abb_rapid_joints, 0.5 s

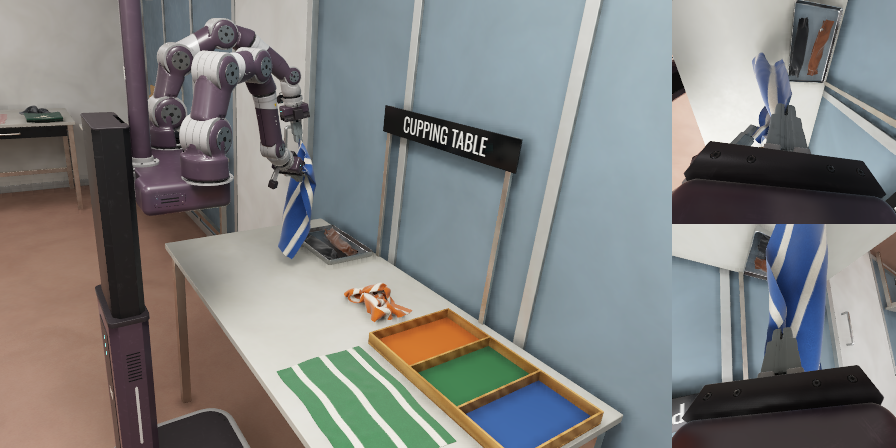R joints -34 16 58 88 0 -36 -4, 476 88 391, 66 44 -60, -59 81 -5, 2. L joints 1 14 35 75 0 45 -97, 526 198 502, 18 0 -98, 98 -10 18, 3. Torso joints 991. Base. Camera -340 -1425 885, 51 78 -36, 85 -52 6
T_ROB_R: MoveAbsJ [-33.8,16.1,58.4,88.3,0.1,-35.6,-3.9], vmax, fine, tool0;
T_ROB_R: g_MoveTo 2.0;
T_ROB_L: MoveAbsJ [1.1,13.8,35.1,75.3,0.3,45.3,-97.0], vmax, fine, tool0;
T_ROB_L: g_MoveTo 2.5;
Set_torso [990.6];
Set_base [0.0,0.0,0.0];

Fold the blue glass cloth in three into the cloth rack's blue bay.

T_ROB_R: MoveAbsJ [-35.0,12.7,50.1,89.7,-1.4,-14.2,-3.6], vmax, fine, tool0;
T_ROB_R: g_MoveTo 3.7;
T_ROB_L: MoveAbsJ [3.7,17.3,34.0,71.9,-0.2,45.0,-109.0], vmax, fine, tool0;
T_ROB_L: g_MoveTo 2.9;
